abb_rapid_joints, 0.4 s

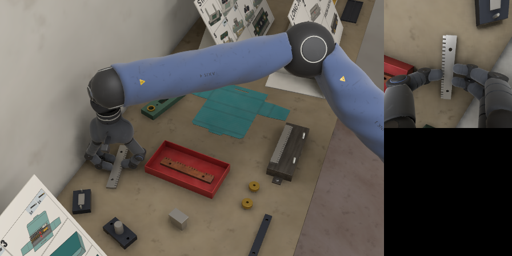R joints 130 -7 -124 65 -72 52 123, 844 176 8, 0 0 -100, 81 58 0, 18, tips 0 -22 159, 15 19 160, -15 19 160. Torso joints 236. Base. Camera 86 670 987, 50 -52 -69, -73 -69 -1
MoveAbsJ [130.3,-7.5,-124.1,65.4,-72.0,51.8,123.5], vmax, fine, tool0;
g_MoveTo 18.2;
Set_thumb [0.0,-21.9,159.0];
Set_index [15.2,18.7,160.1];
Set_middle [-15.2,18.8,160.1];
Set_torso [235.8];
Set_base [0.0,0.0,0.0];

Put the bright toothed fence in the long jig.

MoveAbsJ [130.5,-7.6,-124.1,65.0,-72.3,52.2,123.1], vmax, fine, tool0;
g_MoveTo 3.1;
Set_thumb [0.0,-8.0,150.8];
Set_index [15.2,7.7,154.1];
Set_middle [-15.2,7.8,154.1];
Set_base [-0.1,0.1,0.0];
